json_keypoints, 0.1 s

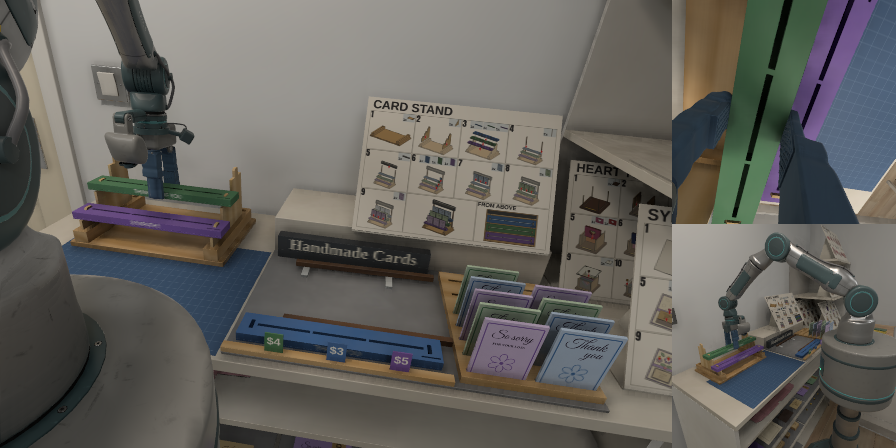R 652 -23 124, -8 3 -100, -93 37 8, 51. Base. Camera -216 -193 478, 86 -25 -45, -24 -97 8
{"arm": {"points": [661.2, -26.7, 243.9, 685.1, -36.6, 121.4, 619.2, -10.2, 127.1]}, "base": [0.0, 0.0, 0.000]}

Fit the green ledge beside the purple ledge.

{"arm": {"points": [660.4, -26.2, 240.6, 679.3, -34.1, 118.6, 623.5, -11.7, 123.4]}, "base": [0.0, -0.1, 0.000]}
